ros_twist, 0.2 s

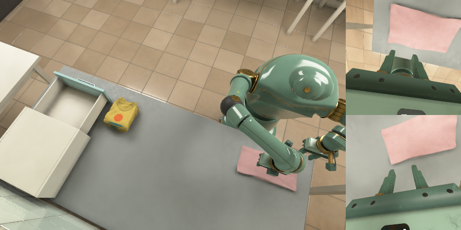R 588 -57 185, -6 0 -100, -1 100 0, 40. L 473 100 176, 10 0 -100, 1 -100 0, 40. Base. Camera 850 -360 1060, -35 -16 -92, -38 93 -2

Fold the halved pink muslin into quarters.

right_twist: {linear: {x: -0.002, y: 0.035, z: -0.038}, angular: {x: 0.00, y: 0.00, z: 0.00}}
right_gripper: {position: 0.040}
left_twist: {linear: {x: -0.001, y: -0.034, z: -0.037}, angular: {x: 0.00, y: 0.00, z: 0.00}}
left_gripper: {position: 0.040}
cmd_vel: {linear: {x: 0.000, y: 0.000}, angular: {z: 0.00}}
